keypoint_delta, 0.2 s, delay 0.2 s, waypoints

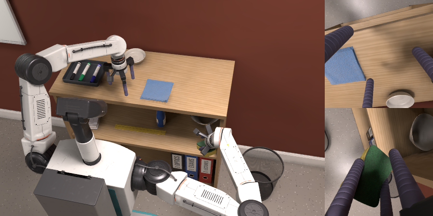R 124 1479 1045, -25 84 48, -30 -54 79, 53. L -264 1264 1261, 0 100 0, -97 0 23, 116. Camera 1731, -4 75 66, 100 6 0

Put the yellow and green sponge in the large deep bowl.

R485582518530506471548532480 L500501500
